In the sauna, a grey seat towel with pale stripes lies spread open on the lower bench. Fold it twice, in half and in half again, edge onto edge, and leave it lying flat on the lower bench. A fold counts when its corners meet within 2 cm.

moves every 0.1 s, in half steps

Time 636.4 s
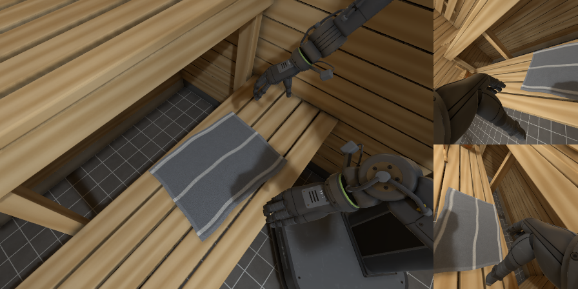C558 R542623374500600500400500491080t513490603i518589604m503590605r489590602l476588586e617529395 L539617287500600500600500509080t513510603i518411604m503411605r489410602l476412586e596554223

R502498499 L502498499r500501500
R487496491501496502500t500506501i500494501m500494500r500494500l500496502 L495498498500496500500t500494501i500506501m500506500r500506500l500504502
R465492480503490501500t500511501i500489501m500488500r500488500l500491504 L482496496503490501500t500489501i500511501m500512500r500512500l500509504
R432486463505482502500t500511501i500487501m500488500r500488500 L465492493503482501500t500489501i500513501m500512500r500512500
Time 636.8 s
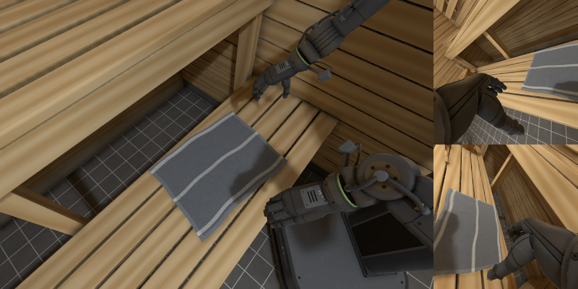C558 R539622373500600501401500488071t513497605i518580606m503581605r490581602l476582589e615529395 L538617287500600500599500512071t513503605i518420606m503419605r489418602l476418589e596554224

R405480450507476501500t500512500i500489500m500488500r500489500 L450490490504476500500t500488500i500511500m500512500r500512500
R384476440508470503500t500512500i500489500m500488500r500488500l501493502 L440488488504470500500t500488500i500511500m500512500r500512500l501507502
R375476436510468502500t500512500i500489500m500488500r500488500l501489502 L435486488504468500500t500488500i500511500m500512500r500512500l501511502
R372474435510466502500t500512500i500489500m500488500r500488500l500484502 L435486488504466500500t500488500i500511500m500512500r500512500l500510502
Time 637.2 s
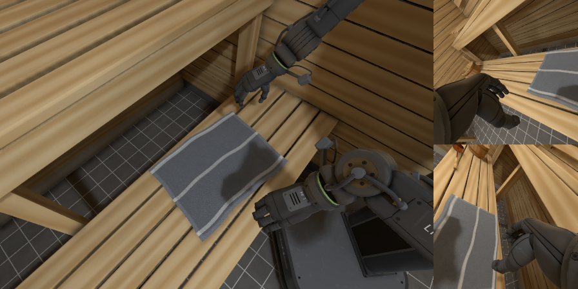C558 R521620364498600505404500473043t513511605i518567606m503567605r490567602l477571591e600530395 L528615286500600503596499527043t513489605i518433606m503433605r490433602l477428591e593554228

R372472435510466502500t500503500i500499500m500499500r500495500l500491501 L435486488505466502500t500495500i500502500m500501500r500505500l500508501
R372472435508466503500t501514498i500493499m500497499r500495500l500494500 L435486488505466502500t501484497i500507499m500503499r500504500l500507500
R372472433508466503500t500501500i500496500m500496500r500497500 L435486488505466502500t500499500i500503500m500503500l500504500e460486536
R372472433508466503500t500503500m500495500l500498500 L435486488504466500500t500497499i500504499m500503499l500503500e456484536
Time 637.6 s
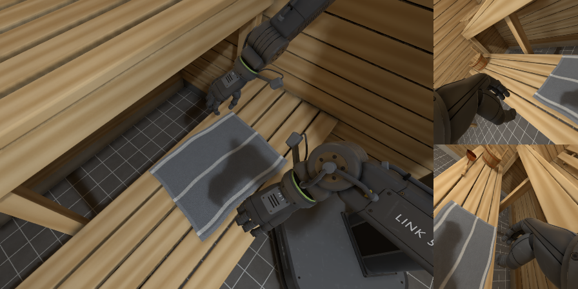C558 R504617356497600509409501459029t513520604i518561605m503563605r490562602l477563592e581530391 L519613284499600505591499542027t513478603i518439605m503437605r490438602l477436592e588552234

R371472431508466503500t500503500i500497500m500499500 L435486488504466500500t501488497i500509498m500506499e450478534
R371470431511466503500t501517496i500491498m500497499l500499500 L435486488504466500500t500498500i500502500m500501500e442474532
R370470434511466503500t499500500i500501500m500499500 L435486488504466500500t499504501i500498501e436468528
R380470438509468504500i500503500 L440486488505468502500t499509502e436464524
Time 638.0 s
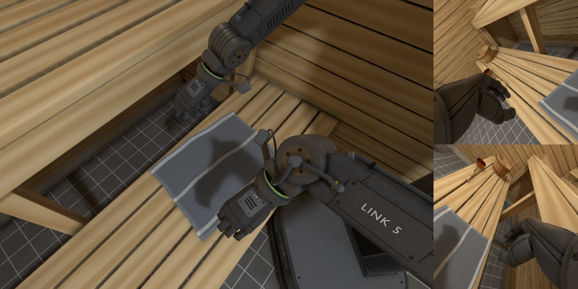C558 R484613346494599513418502443016t513528603i518555605m503559605r490560602l477562592e561528380 L509612283498600507582497557022t513476603i518443605m503440605r490439602l477437592e580549238

R394474446508472503500t499491502i500505501 L448486491504472503500e440464519
R424478458506480504500 L464488491503480501500e455470514
L478492493
R482490487
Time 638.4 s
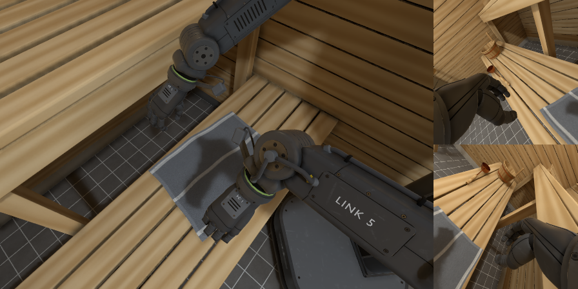C558 R470610338491598515426504433027t512520605i518560605m503560605r490560602l477562592e550526367 L501610281497600509574496567029t512482604i518440606m503439605r490439602l477437592e572544241

hold
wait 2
R504498498
hold
L504498498
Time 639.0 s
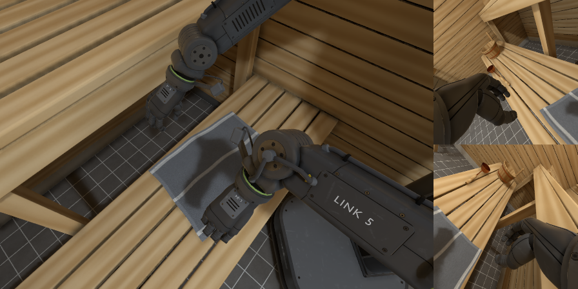C558 R469610338491598516426504433027t512520605i518560605m503560605r490560602l477562592e549526366 L501610281497600509574496568029t512482604i518440606m503439605r490439602l477437592e572544241

hold
L504498495
L503498496
hold
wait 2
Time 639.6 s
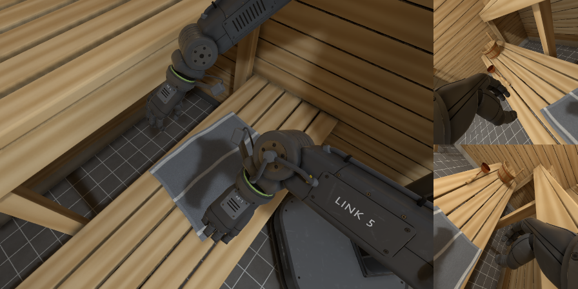C558 R469610338491598516426504433027t512520605i518560605m503560605r490560602l477562592e549526366 L501610281497600509574496568029t512482604i518440606m503439605r490439602l477437592e572544241

L502496499
Re499506507 Le498510496
Re500510513 Le498518492
Re501514520 Le497526490
Re500516522 Le504532495
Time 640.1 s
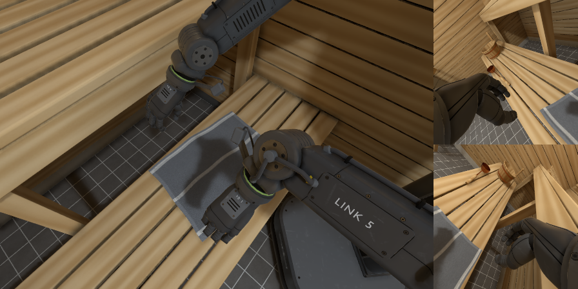C558 R469610338491598516426504433027t512520605i518560605m503560605r490560602l477562592e549527368 L501610281497600509574496568029t512482604i518440606m503439605r490439602l477437592e572546240

Re501516520 Le522542511
Re500516518 Le535546525
L504500498e536542531
Le526530525
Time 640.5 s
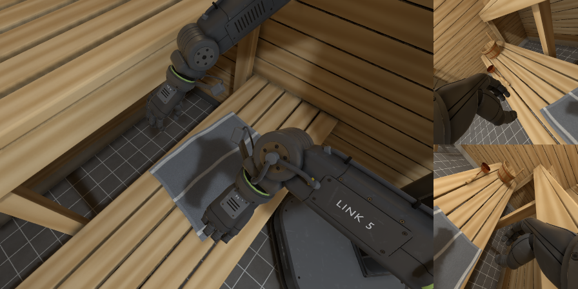C558 R469610338491598516426504433027t512520605i518560605m503560605r490560602l477562592e550529371 L501609281497600509574496567029t512482604i518440606m503439605r490439602l477437592e576553242

hold
hold
hold
hold
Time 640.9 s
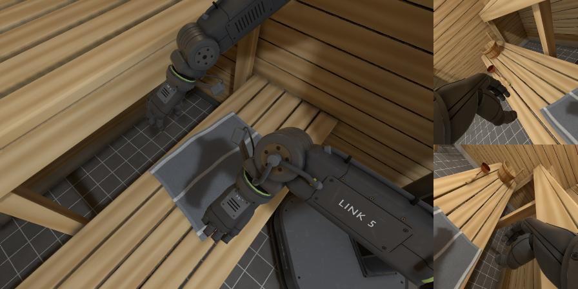C558 R469610338491598516426504433027t512520605i518560605m503560605r490560602l477562592e550530372 L501610281497600509574496568029t512482604i518440606m503439605r490439602l477437592e578555243

hold
R504502498 L502502499
R504510498e498512496 L501510497e499510503
R503522496e498524496 L501522497e499522503
R501534497e498538496 L501536497e498538501
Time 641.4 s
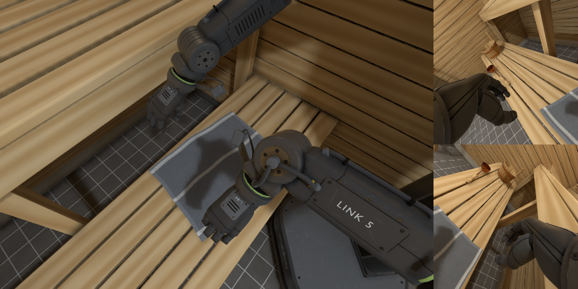C558 R469612338491598516426504433027t512520605i518560605m503560605r490560602l477562592e550531372 L501612281497600509574496568029t512482604i518440606m503439605r490439602l477437592e578556244

R501546497e498550496 L502548499e498548501
R502558499e498560492 L502560499e497554504
R504568498e498564487 L502568499e497556504
R504566498e499564489 L502566499e497556504
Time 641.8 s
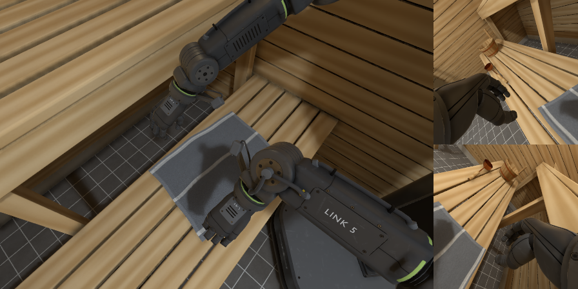C558 R469621338491598516426504433027t512520605i518560605m503560605r490560602l477562592e550539372 L501621281497600509574496568029t512482604i518440606m503439605r490439602l477437592e578564244

R502562499e498562492 L504562498e496556502
R502556499e498560496 L502558499e498556501
R502554499e499558498 L502554499e498558501
R504554498e499558498 L502556499e498558501
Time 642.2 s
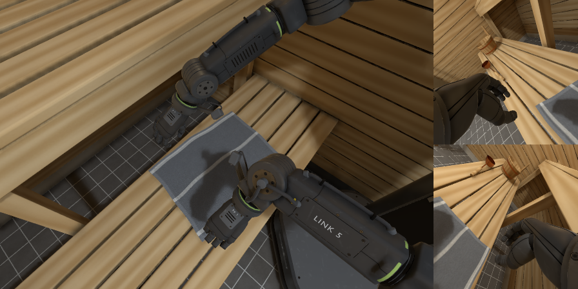C558 R469631338491598516426504433027t512520605i518560605m503560605r490560602l477562592e550549371 L501631281497600509574496568029t512482604i518440606m503439605r490439602l477437592e578573244

R504556498e498560496 L502556499e498558501
R504556498e499558498 L502556499e498558501
R502556499e498560496 L501558497e498558501
R502558499e498560496 L501558497e498558501
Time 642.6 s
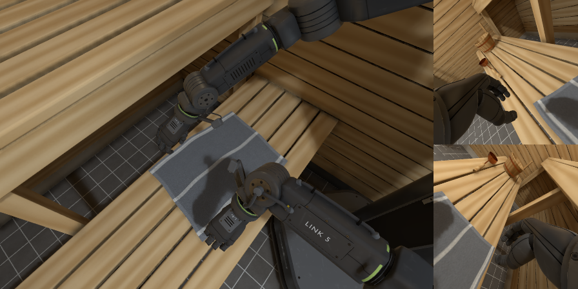C558 R469640338491598516426504433027t512520605i518560605m503560605r490560602l477562592e550558371 L501640281497600509574496568029t512482604i518440606m503439605r490439602l477437592e578582244

R502554499e499560498 L501556497e498558501
R504556498e499560498 L502556499e498558501
R504554498e499560498 L502556499e498558501
R504558498e498560496 L504558498e498558501
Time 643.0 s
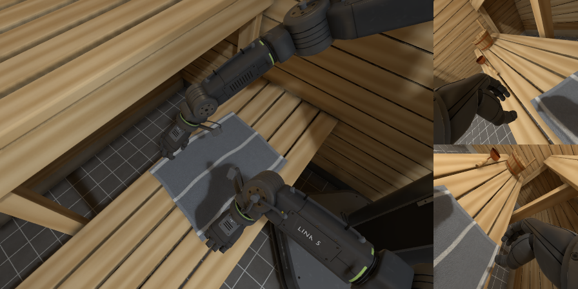C558 R469649338491598516426504433027t512520605i518560605m503560605r490560602l477562592e550567371 L501649281497600509574496568029t512482604i518440606m503439605r490439602l477437592e578591244

R502556499e498558496 L502556499e498558501
R502558499e498560496 L502558499e498558501
R502556499e498560496 L502558499e498558501
R502554499e499560498 L502558499e498558501
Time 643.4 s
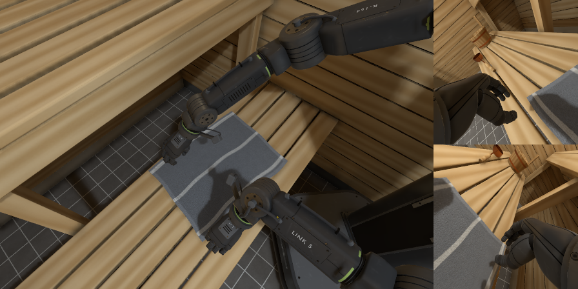C558 R469658338491598516426504433027t512520605i518560605m503560605r490560602l477562592e550576371 L501658281497600509574496568029t512482604i518440606m503439605r490439602l477437592e578600244

R502552499e500558500 L502554499e498558501
R502546499e500554504 L502546499e499558498
R502536499e498544505 L501536497e499550498
Re499530503 L501522497e499534498
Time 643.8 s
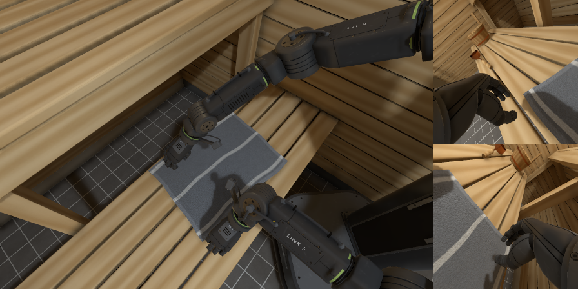C558 R469665338491598516426504433027t512520605i518560605m503560605r490560602l477562592e550584372 L501665281497600509574496568029t512482604i518440606m503439605r490439602l477437592e578609244

hold
R503502496 L502504499
hold
hold
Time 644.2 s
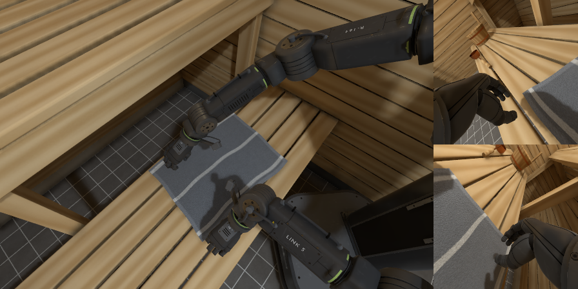C558 R469666338491598516426504433027t512520605i518560605m503560605r490560602l477562592e550586372 L501666281497600509574496568029t512482604i518440606m503439605r490439602l477437592e578611244

hold
hold
L468500503505500504500e467482501
L435500509509500509500e437462505
L413500511510500511500e422450511
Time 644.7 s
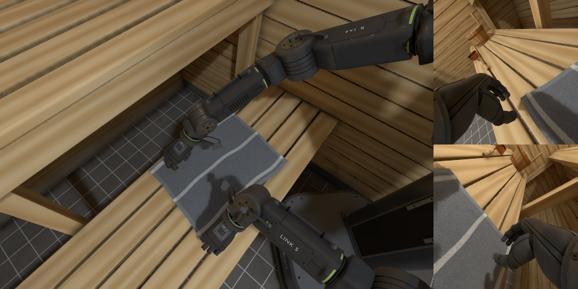C558 R469666338491598516426504433027t512520605i518560605m503560605r490560602l477562592e550586372 L496666282495599511574497567029t512482604i518440606m503439605r490439602l477437592e575609244

L417500509510498511500e427446515
L441498503508498507500
hold
L487496497504500503500
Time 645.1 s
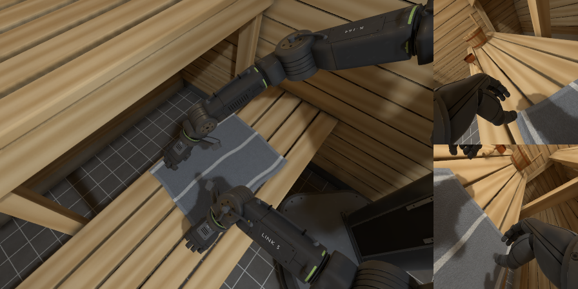C558 R469666338491598516426504433027t512520605i518560605m503560605r490560602l477562592e550586372 L487666283491598515573497568029t512482604i518440606m503439605r490439602l477437592e565603246

hold
hold
hold
hold
Le482486491
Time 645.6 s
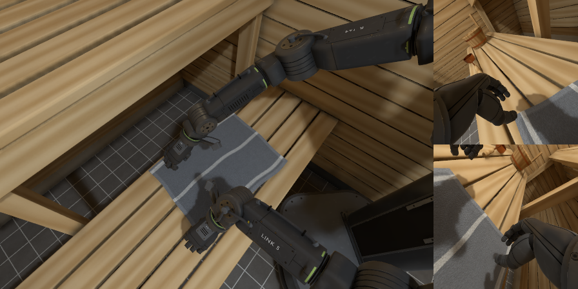C558 R469666338491598516426504433027t512520605i518560605m503560605r490560602l477562592e550586372 L486666283491598515574497568029t512482604i518440606m503439605r490439602l477437592e565602245

L500498500e467474479
L500498500e451462471
Le446454474
Le445448476
